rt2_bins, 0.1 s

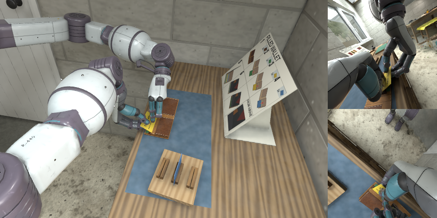R 768 128 31, 82 2 -57, -57 6 -82, 0, tips 20 48 153, 27 69 154, 5 69 154. L 806 159 32, -3 -34 -94, -2 94 -34, 0, tips 30 -54 100, 26 -60 154, 8 -54 94. Base. Camera 817 -443 632, 3 74 -67, 100 1 5

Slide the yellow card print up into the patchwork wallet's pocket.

0 126 128 128 128 128 128 249 128 128 128 128 128 128 128 129 127 128 128 128 128 128 128 255 128 128 128 128 128 128 128 128 128 128 128 128
